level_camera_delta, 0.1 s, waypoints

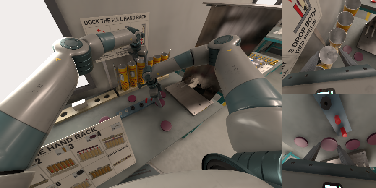R 144 557 435, 39 92 -7, 18 0 98, 71. L 4 398 702, 19 90 39, 89 0 -45, 82. Base. Camera 620, 0 74 68, 100 0 0

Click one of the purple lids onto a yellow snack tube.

R511465541499482499489 L492466486500498499500 B500500500
